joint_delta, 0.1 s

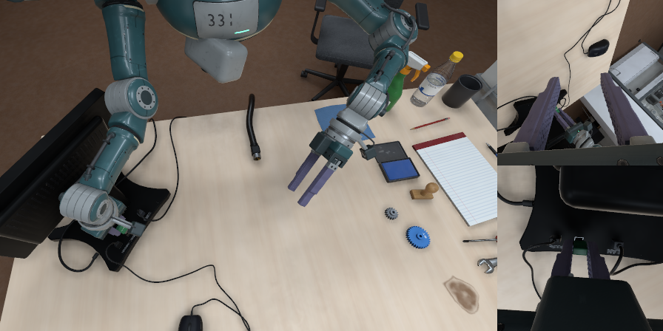R joints 48 0 35 48 -35 -93 101, 392 -328 91, -11 -14 -98, -81 59 1, 17. L joints 47 53 -60 104 74 -42 -59, 430 104 223, 47 -60 -65, 83 5 55, 50. Torso joints 611. Camera 625 -62 753, -46 12 -88, 19 98 3

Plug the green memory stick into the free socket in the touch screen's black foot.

R499505502478503520508483
